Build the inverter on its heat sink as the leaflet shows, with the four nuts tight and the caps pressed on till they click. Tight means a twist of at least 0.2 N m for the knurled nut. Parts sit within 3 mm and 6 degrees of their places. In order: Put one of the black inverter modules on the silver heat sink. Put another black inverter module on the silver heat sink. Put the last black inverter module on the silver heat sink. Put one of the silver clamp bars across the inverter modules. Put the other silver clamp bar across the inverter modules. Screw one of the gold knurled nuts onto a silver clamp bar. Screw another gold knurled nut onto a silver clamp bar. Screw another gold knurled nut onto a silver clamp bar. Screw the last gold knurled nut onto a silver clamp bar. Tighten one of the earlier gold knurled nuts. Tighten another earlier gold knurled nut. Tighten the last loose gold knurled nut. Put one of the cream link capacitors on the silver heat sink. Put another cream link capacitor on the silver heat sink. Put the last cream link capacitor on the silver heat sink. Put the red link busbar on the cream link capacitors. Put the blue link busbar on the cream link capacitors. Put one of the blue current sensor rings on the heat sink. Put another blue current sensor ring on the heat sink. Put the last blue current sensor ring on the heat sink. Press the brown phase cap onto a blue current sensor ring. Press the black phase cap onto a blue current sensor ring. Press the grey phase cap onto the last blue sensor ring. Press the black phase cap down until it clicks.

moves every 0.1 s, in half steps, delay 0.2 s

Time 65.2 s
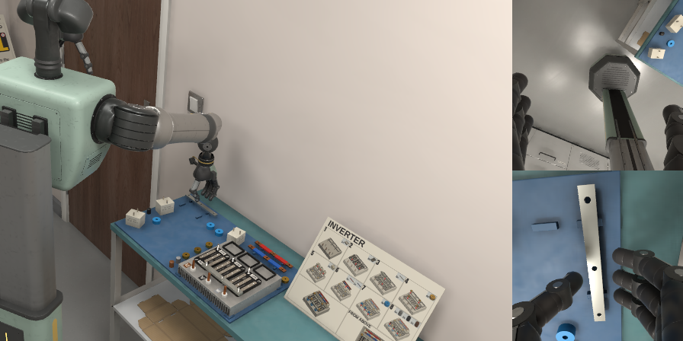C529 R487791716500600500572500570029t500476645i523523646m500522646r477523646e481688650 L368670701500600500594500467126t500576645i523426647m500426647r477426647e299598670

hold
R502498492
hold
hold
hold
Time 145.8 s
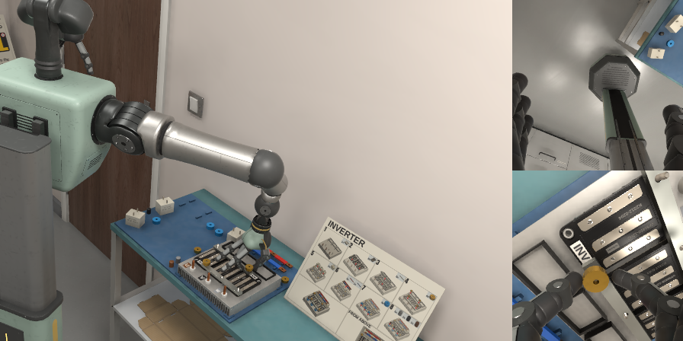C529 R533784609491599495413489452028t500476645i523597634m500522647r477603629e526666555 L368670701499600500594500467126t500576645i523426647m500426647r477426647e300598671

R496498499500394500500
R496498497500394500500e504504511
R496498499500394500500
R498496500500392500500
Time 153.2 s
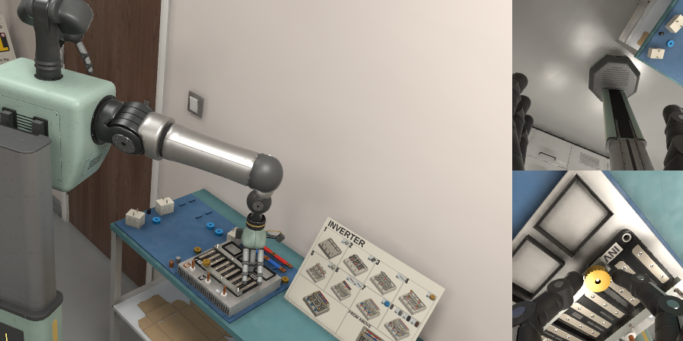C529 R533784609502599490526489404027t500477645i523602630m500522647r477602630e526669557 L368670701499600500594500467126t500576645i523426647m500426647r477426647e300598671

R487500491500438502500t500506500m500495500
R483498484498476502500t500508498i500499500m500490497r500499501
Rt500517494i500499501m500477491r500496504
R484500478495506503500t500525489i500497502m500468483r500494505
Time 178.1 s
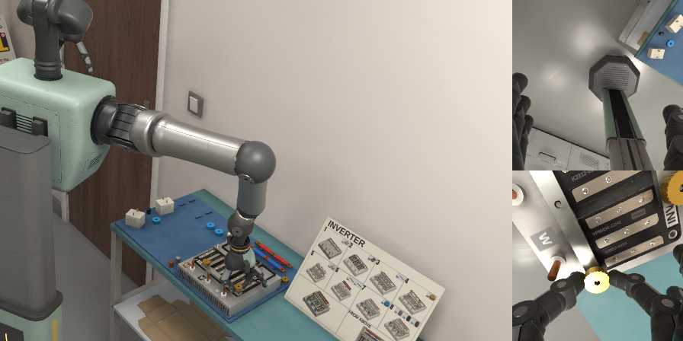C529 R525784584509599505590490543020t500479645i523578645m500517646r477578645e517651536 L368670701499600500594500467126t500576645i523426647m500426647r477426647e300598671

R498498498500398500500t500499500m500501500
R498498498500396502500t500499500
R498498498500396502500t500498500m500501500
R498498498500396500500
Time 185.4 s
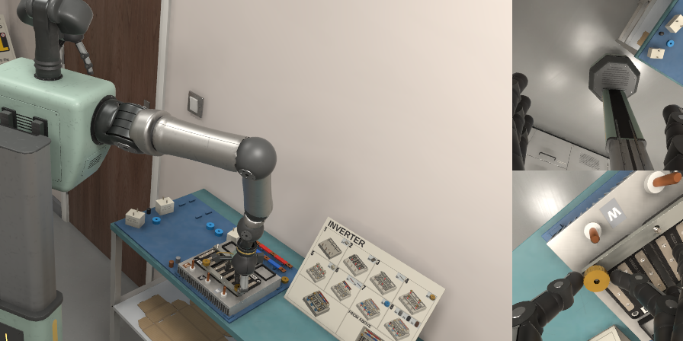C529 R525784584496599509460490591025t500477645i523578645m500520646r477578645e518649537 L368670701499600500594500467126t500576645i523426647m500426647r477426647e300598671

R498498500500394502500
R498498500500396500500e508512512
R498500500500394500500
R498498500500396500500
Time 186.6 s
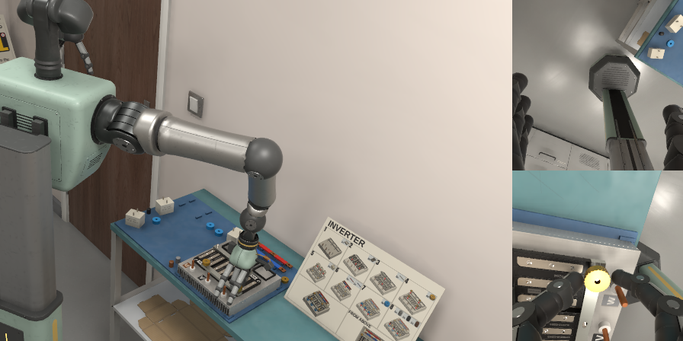C529 R524784584497599490469489406027t500476645i523599632m500521646r477600631e522653545 L368670701499600500594500467126t500576645i523426647m500426647r477426647e300598671

R498498500500394502500r500501499
R496498497500396502500i500503497
R496498497502394500500i500504496
R489498494500402502500t500502500i500504497m500499500
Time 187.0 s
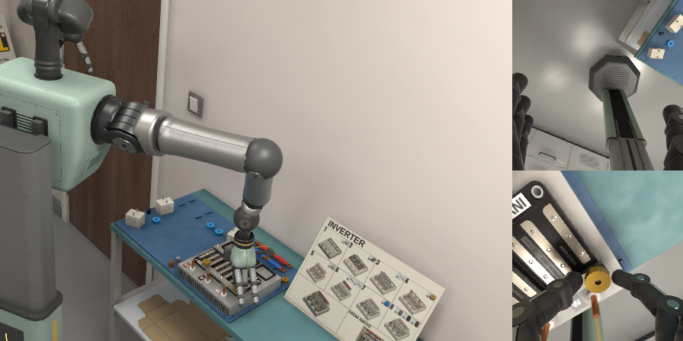C529 R526784585505599491547489412028t500476645i523599632m500522646r477602630e522653545 L368670701499600500594500467126t500576645i523426647m500426647r477426647e300598671

R482498488497438504500t500505500m500496500
R479498482497478504500t500505500
Rt500503499i500501499m500495499
Rt500511496i500497502m500484494r500497503
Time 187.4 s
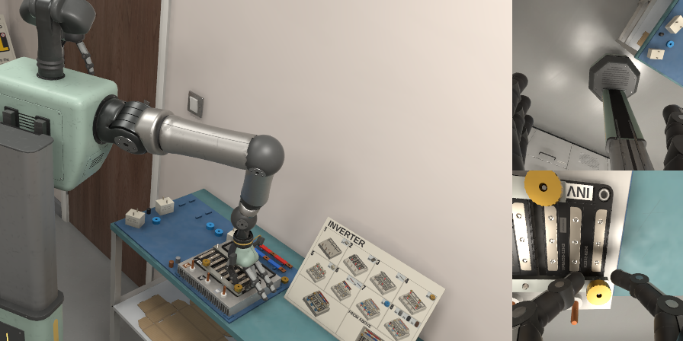C529 R527784587510599496581490442022t500479645i523602630m500519646r477602630e522651545 L369670702499600500594500467126t500576645i523426647m500426647r477426647e299598671

Rt500518493i500494505m500474488r500494505
R498500498498506502500t500514495i500494505m500479491r500494505
R498500500498544502500t500515494i500494505m500478490r500494505
R498498500500586500500t500514495i500494505m500480492r500494505
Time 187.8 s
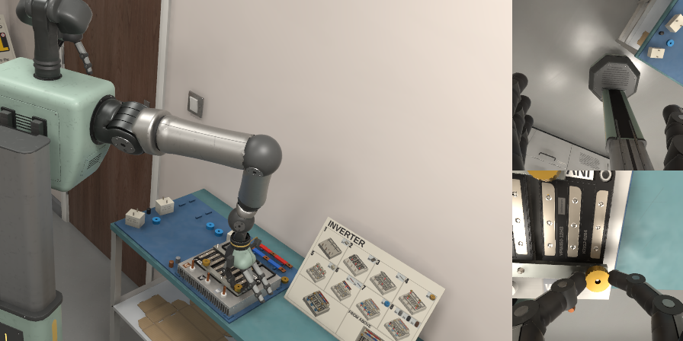C529 R525784584508599494581490442018t500481644i523597633m500517646r477597634e522651544 L368669700500600500594500467126t500576645i523426647m500426647r477426647e300598671

R496498497500604498500t500513495i500493505m500481492r500493505e500516498
R496500497500606498500i500493504
R498498498500606500500t500512496i500496503m500482493
R498498498498606500500t500511496i500495503r500496502
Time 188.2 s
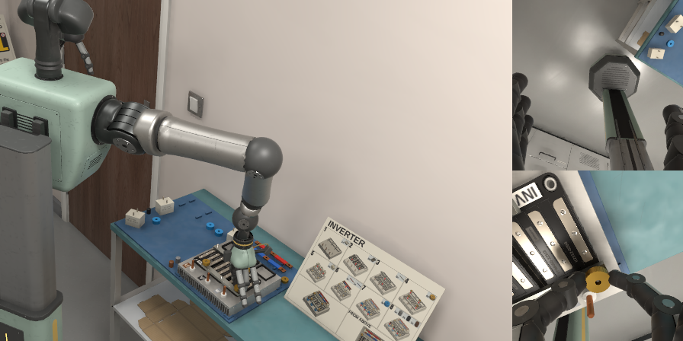C529 R525784584502600490522490403018t500481644i523589640m500517646r477590639e522653544 L368670701499600500594500467126t500576645i523426647m500426647r477426647e300598671

R496500499498606500500i500495503r500496502
R496500499500606498500i500498501m500483493r500496502
R496498499500606498500t500511496i500498501r500495503
R496498499500604498500i500498501r500495503
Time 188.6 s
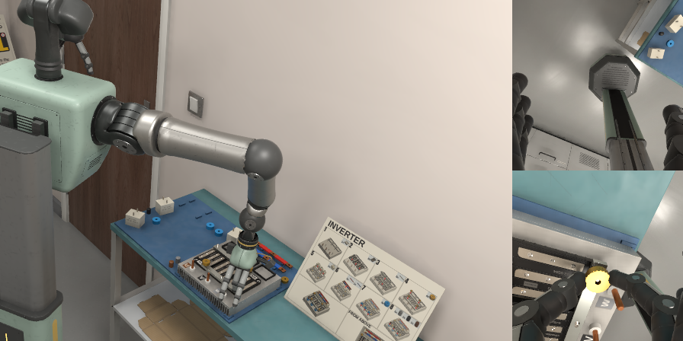C529 R525784584494599491445490417018t500481644i523585642m500517646r477585642e522653544 L368670701499600500594500467126t500576645i523426647m500426647r477426647e300598671

R496500499500604500500
R496500499500606500500
R496500499500604498500e493496484
R496500501500606498500i500498501
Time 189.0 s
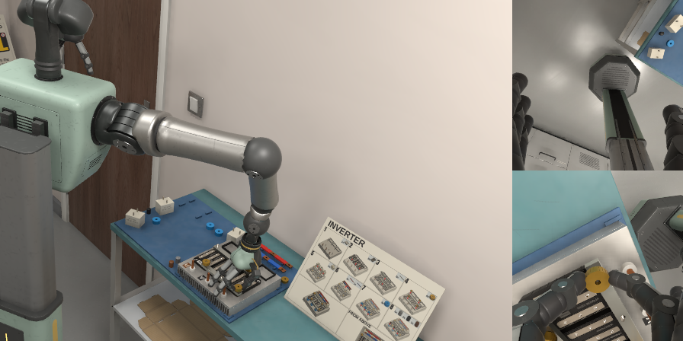C529 R525784584490599498402489481018t500481644i523583643m500517646r477581644e521651543 L368670701499600500594500467126t500576645i523426647m500426647r477426647e300598671

R496498501500606498500
R496498501502606500500
R498500502502604500500
R498500502500606498500
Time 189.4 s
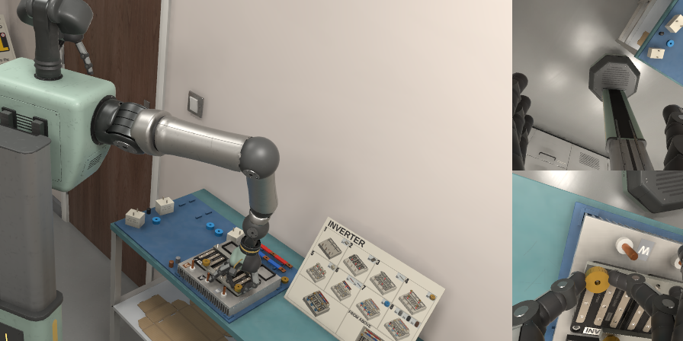C529 R524784584491599506419490558018t500481645i523582644m500517646r477581644e519649539 L368670701499600500594500467126t500576645i523426647m500426647r477426647e300598671

R498498502500606498500t500513496i500499500m500482493e491502484
R498498502500606498500
R498500502500604498500t500513495i500499500
R498500500500604498500t500513495i500497501m500483493
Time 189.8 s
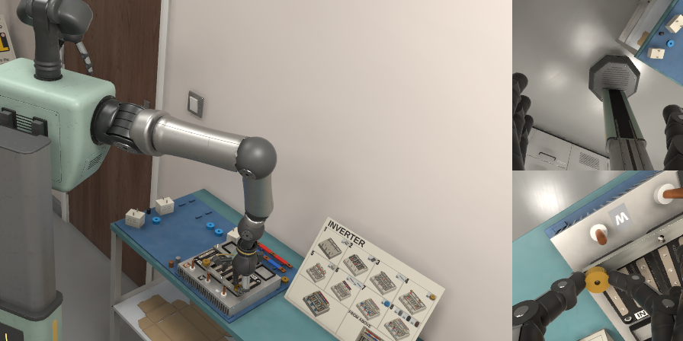C529 R524784584499600510486490599018t500480645i523580644m500516646r477581644e517649536 L368670701499600500594500467126t500576645i523426647m500426647r477426647e300598671

R498500500500606498500t500512496m500484494
R498500500500604498500
R498500500500606498500
R498500500500598498500m500484494r500500499e504516503
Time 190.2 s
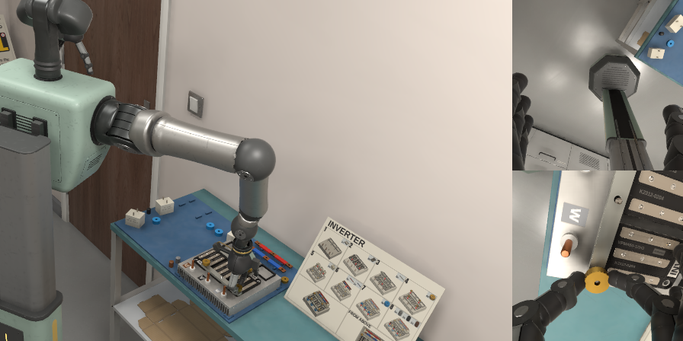C529 R524784584506599508561490579018t500481645i523578645m500517646r477581644e517650536 L368670701499600500594500467126t500576645i523426647m500426647r477426647e300598671

R498500500500562498500
Rt500511496r500499500
R498500498500502500500m500485494r500498501
hold
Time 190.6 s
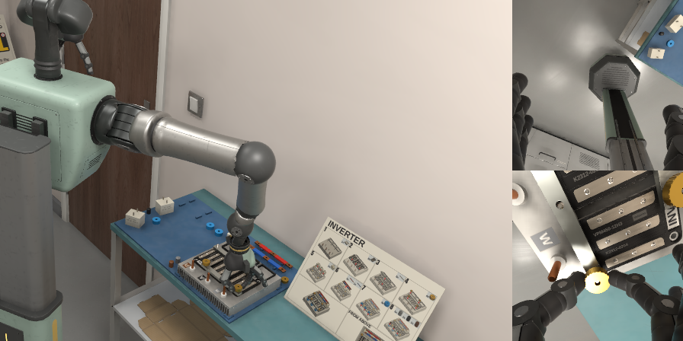C529 R524784584510599504590489542018t500481645i523578645m500517646r477580644e518651536 L368670701499600500594500467126t500576645i523426647m500426647r477426647e300598671

Rt500508497m500488496
Rt500503499m500496499r500501500
R500498500500492500500t500499500m500500501r500502499
R498498498500454500500m500501500r500501499
R498498498500414500500t500499500
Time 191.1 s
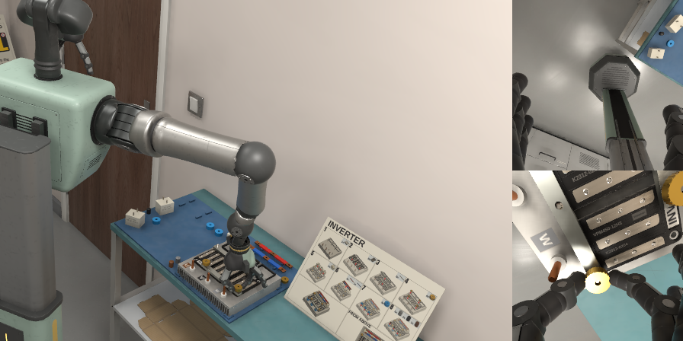C529 R524784584509599504589490544020t500480645i523578645m500518647r477579645e517651536 L368670701499600500594500467126t500576645i523426647m500426647r477426647e300598671

R498498498500398500500t500499500m500501499
R500498498500394500500t500498500m500502500
R500498498500394502500m500502500e500498500
R498498498500394502500
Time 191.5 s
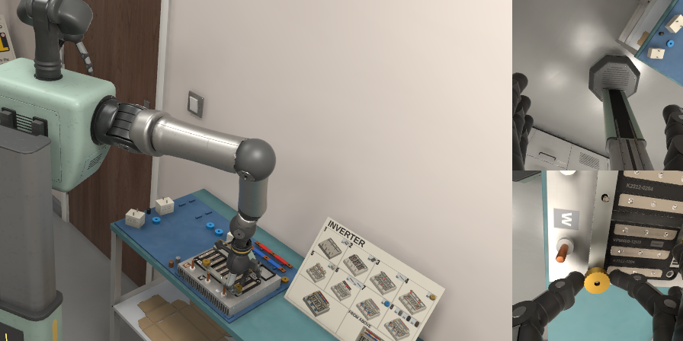C529 R524784584504599509538490592024t500478645i523578645m500519646r477579644e517649536 L368670701499600500594500467126t500576645i523426647m500426647r477426647e300598671

R498498500502396500500
R498500498500396500500
R498498500500394500500i500506497r500506497
R498498500500394502500i500512494m500501500r500512494
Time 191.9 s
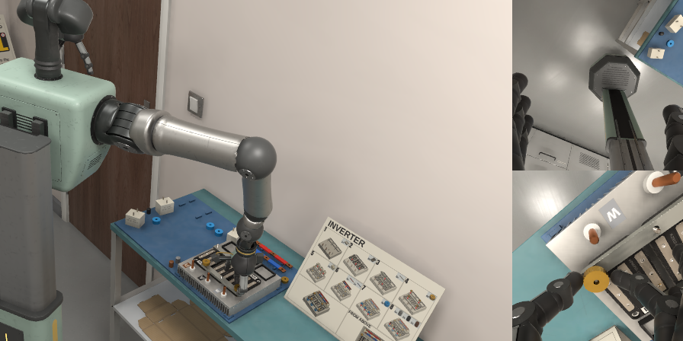C529 R525784584496599510461490591026t500477645i523578645m500521646r477580644e518649537 L368670701499600500594500467126t500576645i523426647m500426647r477426647e300598671

R498498500500396502500i500513493r500513493
R498498500500396500500i500510494e506514509
R498498500500392500500i500509494r500508494
R498498500500394500500i500509493r500508494
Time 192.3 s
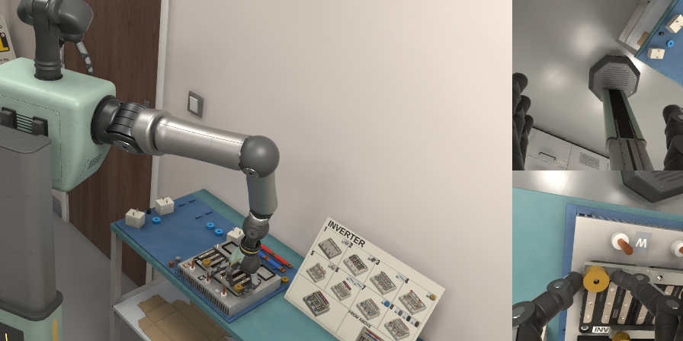C529 R524784584490599504407489535027t500477645i523590638m500521646r477592637e520650540 L368670701499600500594500467126t500576645i523426647m500426647r477426647e300598671

R496498499500396500500i500508494r500507494
R496498499500396500500i500506495r500505496
R496498499500394500500i500504497r500502498
R498498500500396500500i500502498r500504496
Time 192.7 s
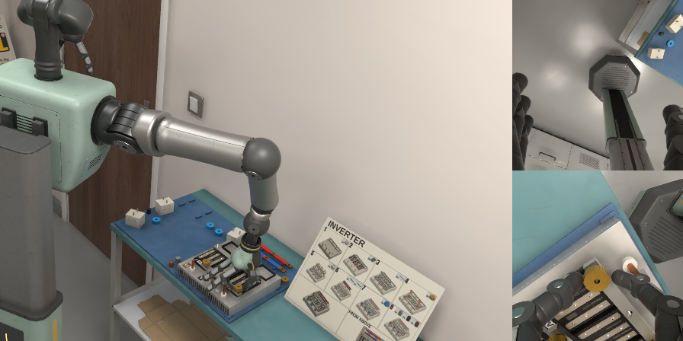C529 R524784584491599496411490456027t500477645i523600631m500521646r477599632e521652543 L368670701499600500594500467126t500576645i523426647m500426647r477426647e300598671

R496498499500394502500r500503497
R496498499500394502500r500504497
R496500499500394500500i500503497r500503498
R498498500500394500500i500504496
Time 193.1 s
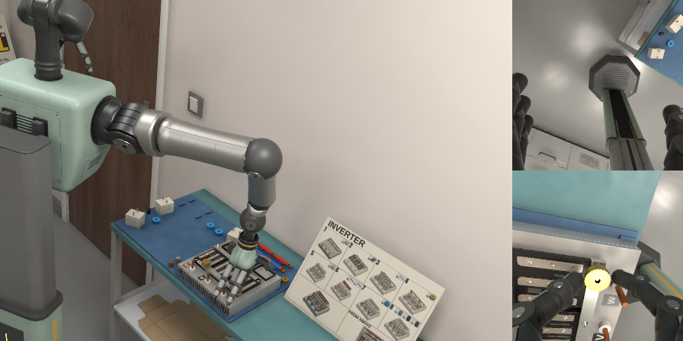C529 R524784584496599490469489406027t500477645i523599632m500521646r477601631e522653545 L368670701499600500594500467126t500576645i523426647m500426647r477426647e300598671

R498498500500396500500i500504496e499502496
R498498500500394500500
R495498497500394500500
R489498492500402502500t500502500i500503497m500499500
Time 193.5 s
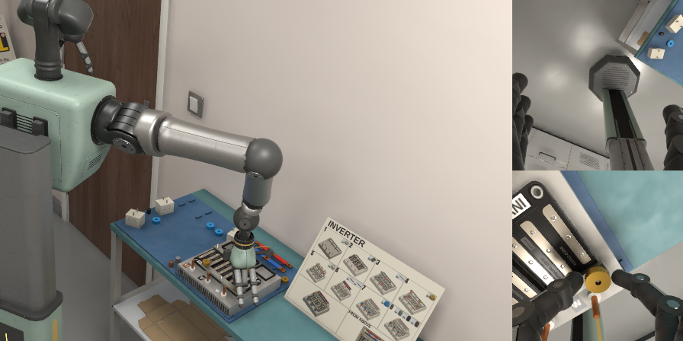C529 R525784585505599491546490412027t500476645i523599632m500521646r477601630e522653545 L368670701499600500594500467126t500576645i523426647m500426647r477426647e300598671

R484498487497438504500t500505500m500495500
Rt500501500m500499500
Rt500507498i500503498m500490497r500500499
Rt500516494i500500499m500478491r500498502
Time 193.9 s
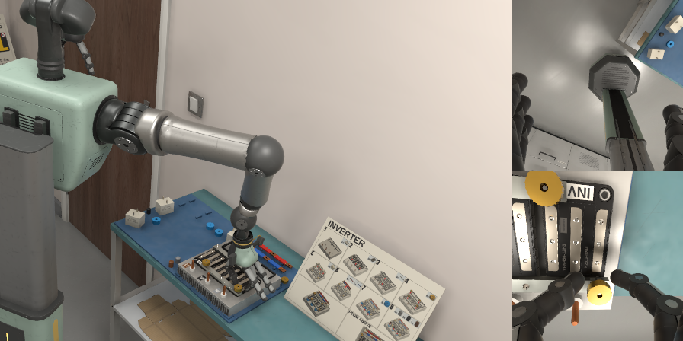C529 R527784587510599496581489442022t500479645i523598633m500519646r477601631e522651545 L369670702499600500594501467126t500576645i523426647m500426647r477426647e299598670

Rt500522490i500497503m500469484r500495504
R490498488498506502500t500516493i500494505m500476488r500493505
R488500487497544504500t500510497i500494505m500485494r500493506
R488500487498584502500t500509497i500494505m500486495r500493505
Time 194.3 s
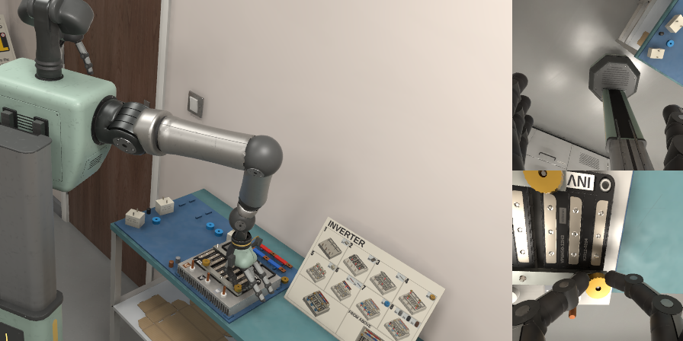C529 R526784586510599495580489441013t500483644i523597634m500514645r477595635e522651544 L368669701499600500594500467126t500576645i523426647m500426647r477426647e299598670

R488498487498604502500t500508497i500494504m500486495r500493504
R486500489500608502500m500487495r500494504
R486500491500606502500t500507498m500488495r500495503
R483500494500606502500t500506498m500489496r500495503
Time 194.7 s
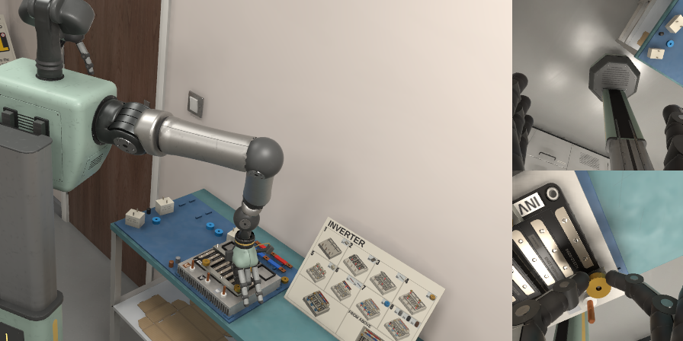C529 R526784584503599490523490403014t500483644i523587641m500515646r477587641e522653545 L369670701499600500594501467126t500576645i523426647m500426647r477426647e300598670

R482500496500610502500t500505498m500490496r500497501
R484500501500608502500e498508491
R483500503500606502500m500491497r500498501e497508493
R485500505502606500500t500507498m500490497r500496502
